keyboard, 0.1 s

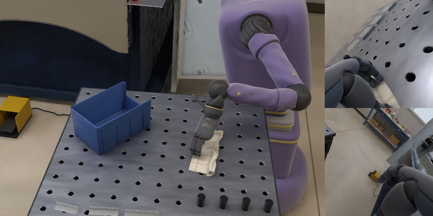R 124 766 1779, 0 100 0, -98 0 18, 83, tips 17 -11 104, 26 92 107, 7 92 107. L 144 999 1107, -1 100 1, 39 0 92, 44, tips 17 -10 106, 26 -70 106, 7 -70 106. Camera 1815, 1 60 80, 100 -2 0

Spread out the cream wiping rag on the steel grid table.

-
